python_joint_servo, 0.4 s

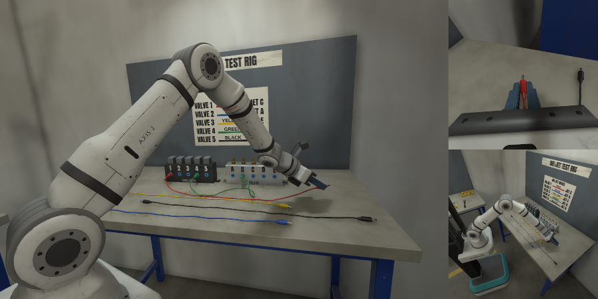R joints 14 44 95 75 -29 -51, 736 -280 61, 53 -62 -57, -76 -65 0, 12. Torso joints 430. Base. Camera -58 -398 370, 82 53 -21, 53 -85 -6
arm.servo_j([0.248, 0.762, 1.661, 1.317, -0.513, -0.894])
arm.gripper.move(0.012)
torso.move(0.430)
base.move(0.000, 0.000, 0.000)

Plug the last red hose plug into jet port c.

arm.servo_j([0.295, 0.687, 1.795, 0.443, -0.412, -0.304])
arm.gripper.move(0.000)
